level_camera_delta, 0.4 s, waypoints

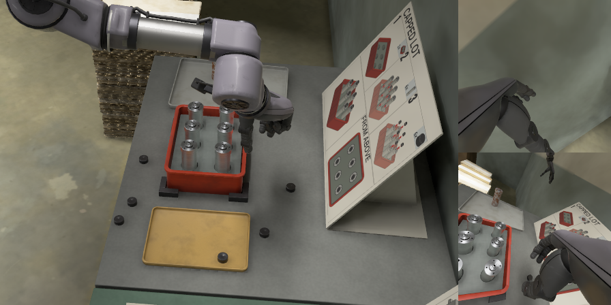R 81 787 875, 0 100 0, 57 0 82, 46, tips 15 16 124, 23 77 126, 5 77 125, -11 40 66, -27 37 59. L 381 716 1659, 0 100 0, -100 0 9, 96, tips 15 12 123, 26 -105 124, 5 -106 125, -16 -106 122, -40 -102 103. Base. Camera 1751, 2 69 73, 100 -4 0

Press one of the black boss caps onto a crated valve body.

R500500500500500500501t500499501i500500500m500500500r500500500l500501500 L500500500 B503493503
